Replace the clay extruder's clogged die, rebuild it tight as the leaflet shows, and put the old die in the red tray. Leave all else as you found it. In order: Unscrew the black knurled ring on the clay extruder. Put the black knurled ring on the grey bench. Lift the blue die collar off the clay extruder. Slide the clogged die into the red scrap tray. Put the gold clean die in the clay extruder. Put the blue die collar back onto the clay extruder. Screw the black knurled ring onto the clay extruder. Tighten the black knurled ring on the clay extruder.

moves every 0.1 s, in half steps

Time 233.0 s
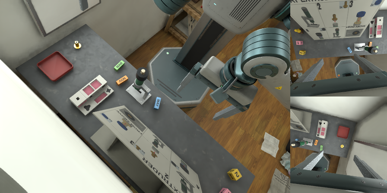C566 R461611368500600500420500561128e536580355 L565624291500600500421500561128e641592277

R502498502 L502498502
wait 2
R500500502e498500498 L500498502e498500500
Re498498498 L500500502e500498500
Re499496496 Le502494500
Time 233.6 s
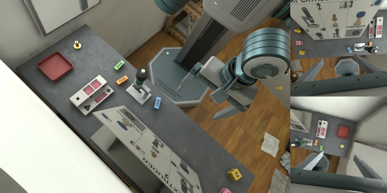C566 R460611368500600500420500561128e536579355 L565624291500600500421500561128e641592277

hold
Re501494496 Le502494498
Re501492496 Le502492498
Re503488493 Le504488497
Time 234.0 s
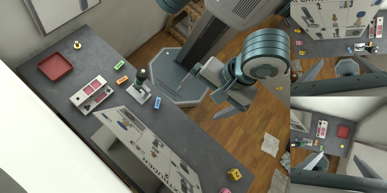C566 R460611368500600500420500561128e537578354 L565625291500600500421500561128e642591276

Re503488493 Le504488497
Re503488493 Le504486497
Re505488493 Le504488497
Re503486495 Le504484499
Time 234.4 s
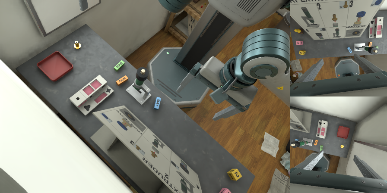C566 R460611368500600500420500561128e537575353 L565625291500600500421500561128e643588276

Re503486495 Le504486499
Re503484495 Le506482499
Re505482495 Le506478501
Re505480495 Le508478501
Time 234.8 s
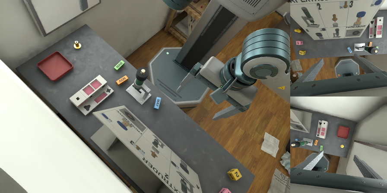C566 R460611368500600500420500561128e539572352 L565625291500600500421500561128e644585276

Re505480495 Le506480501
Re506480497 Le506478501
Re504480497 Le504478501
Re504482497 Le504480501
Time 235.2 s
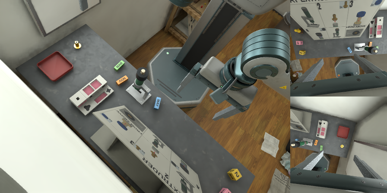C566 R460611368500600500420500561128e540568351 L565625291500600500421500561128e645581276

Re504484497 Le505482503
Re504482499 Le505482503
Re504480499 Le505478503
Re504480499 Le505478503
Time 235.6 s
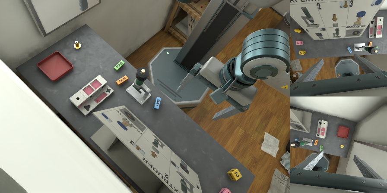C566 R460611368500600500420500561128e541565351 L565625291500600500421500561128e646577276

Re502480500 Le503478504
Re502482502 Le503480504
Re502482502 Le503480504
Re502482502 Le503480506
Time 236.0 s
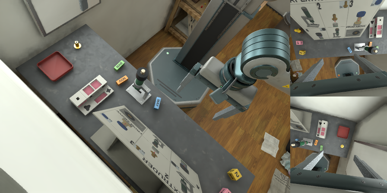C566 R460611368500600500420500561128e542561351 L565625291500600500421500561128e647573276

Re502480502 Le503478506
Re502478502 Le503476506
Re502480502 Le503476506
R503498504e500484502 Le501482506
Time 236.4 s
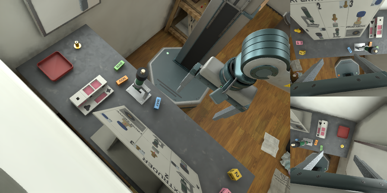C566 R461611368500600500420500561128e542558351 L565625291500600500421500561128e648569277

Re500486502 L500496502e501484504
Re500488502 Le499488504
Re498492502 Le499490504
hold
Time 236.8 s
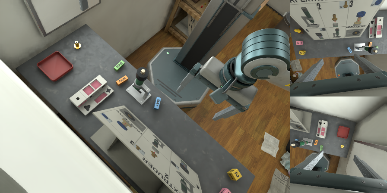C566 R461611368500600500420500561128e543555351 L565625291500600500421500561128e649567278

Re498496502 L503496504e498494502
R500496502
hold
hold
hold
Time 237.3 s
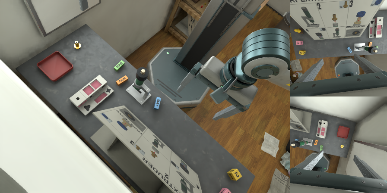C566 R461611368500600500420500561128e543555351 L566624291500600500421500561128e649566278

R502498500500500500494 L500498502500504500500
R502500498500498500488 L499498504500508500495
R501506494500496500500 L495498507500518500500
R502510490500494500494 L491498509500526500500
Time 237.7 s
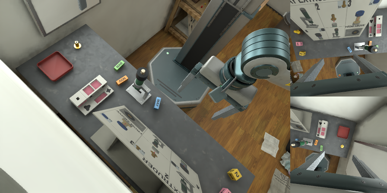C566 R461611368500600500420500560116e543555351 L565625291500600500423500564123e649566278

R504514485500492500500 L488500512500536500500
R503518479498492500494 L486502514500542500496
R504522475498490500500 L483502519500546500500
R503526469500490500494 L479504521500548500497
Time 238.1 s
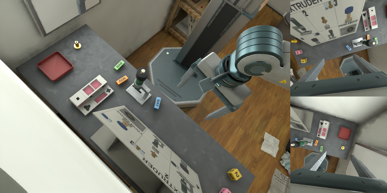C566 R461614364500600500417500556104e544557351 L563625293500600500440500580119e646566278

R503528465500490500500 L475504524498548500500
R502532461500490500494 L475508524498548502500
R504534461498490500500 L474508526500546502500
R506536459498490500494 L474506526500546500495
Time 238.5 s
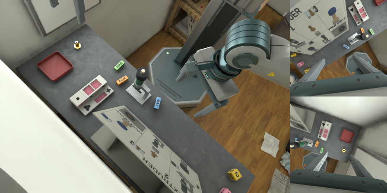C566 R461620358500600500414500551092e546559351 L559627297499600500464500593116e642566280

R504536459498490502500 L472504529500546500500
R502536459500490502494 L472504529500548500500
R500534460500490500500 L472506529500548500500
R502534459500490500494 L472506527500548500496e466494513
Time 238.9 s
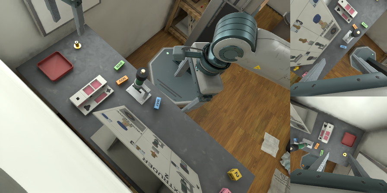C566 R462626352500600500412500547080e547562351 L554628300500600500487500599111e636565282

R502536459498490500500 L472506527500546500500e466492513
R504536459498490500494 L472506527500546502500
R504534459498490500500 L474506528500546502500
R504532459498490502494 L474504526498548502495
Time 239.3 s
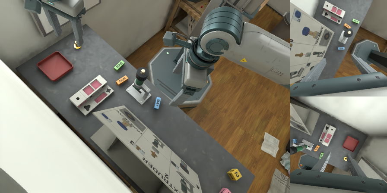C566 R462632344500600500409500541068e546564352 L550629305500600501515499599107e631564284

R504532463498490502500 L474504526498548500500
R505530465498490500494 L475504524500548500500
R504528471500490500500 L479504521500546500500
R504522475500490500494 L483502519500546500495
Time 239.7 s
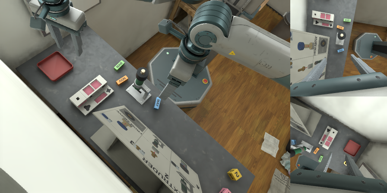C566 R462638337500600500406500535056e546567353 L545630309500600501545500589102e626564286

R503518479500492500500 L486502514500542500500
R504512483498492500494 L490500512500538500500
R502508488 L493500509500528500500
R503504491498496502500 L495500509500520502500
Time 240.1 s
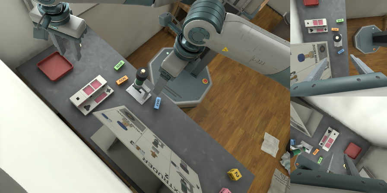C566 R462641334500600500405500531044e545568354 L542631311500600501563499578097e624563287

hold
R502498500500498500500 L501500504500504500497
R502498502 L502498502500500500497
hold
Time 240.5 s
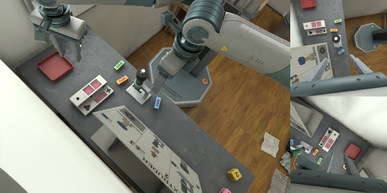C566 R462642333500600499405500530044e545568354 L542631311500600501567499574094e623563288

hold
hold
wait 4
R503496504 L503496504
R505494503
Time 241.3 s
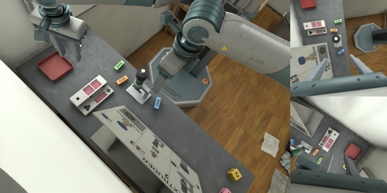C566 R462642333500600499405500530044e545568354 L542631311500600501567499574094e623563287

hold
hold
L502498502
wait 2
R501498504
Re490526512
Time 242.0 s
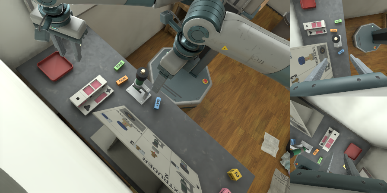C566 R463641333500600499405500530044e546568353 L542631312500600501567500574094e623563287

Re489548520
Re488566528
Re483564531 L502498502
Re481560533
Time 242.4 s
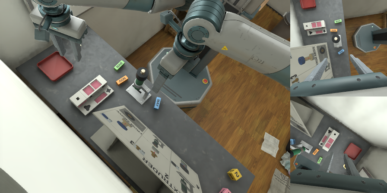C566 R462641333500600500405500530044e545577357 L542631312500600501567500574094e623563287

Re477560538
Re474558538
Re470554541
Re468550541
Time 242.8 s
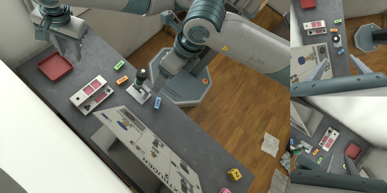C566 R462641333500600500405500530044e542587363 L542631312500600501567500574094e624563287

Re466546544
Re463542546
Re461538547
R502498502e459534547
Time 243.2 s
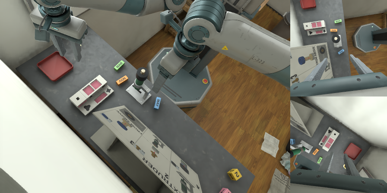C566 R462641333500600500405500530044e537595370 L542631312500600501567500574094e624563287

Re457530547
Re455526547
Re460518543
hold
